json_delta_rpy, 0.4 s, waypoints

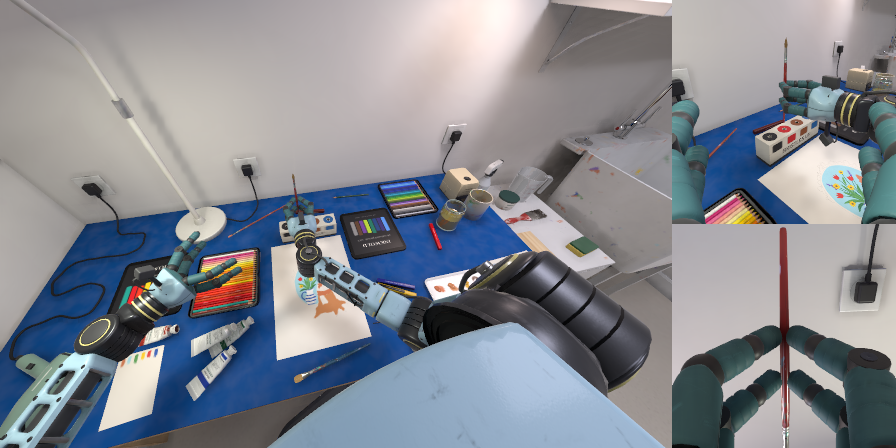R 620 -238 163, 94 -34 -2, 34 94 2, 1, tips 19 -9 131, 19 9 131, -19 10 130, -19 -9 131. L 521 25 225, 38 -93 0, -93 -38 0, 112, tips 19 66 131, 19 -66 131, -19 -66 131, -19 66 131. Base. Head -34 49. Camera 118 -44 669, 54 -37 -75, -56 -83 0

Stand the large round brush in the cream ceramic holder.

{"right": {"position": {"x": 2.0, "y": 2.0, "z": -7.7}, "rotation": {"roll": -0.3, "pitch": 0.4, "yaw": -0.1}, "grip": 0.00, "thumb": {"thumb_x": 0.0, "thumb_y": 5.3, "thumb_z": -2.0}, "index": {"index_x": 0.0, "index_y": -8.1, "index_z": -3.4}, "middle": {"middle_x": 0.0, "middle_y": -6.4, "middle_z": -2.6}, "ring": {"ring_x": 0.0, "ring_y": 5.9, "ring_z": -3.0}}, "left": {"position": {"x": 0.0, "y": -0.1, "z": 0.0}}, "base": {"forward": 0.1, "left": 0.0, "turn_left": 0.0}}
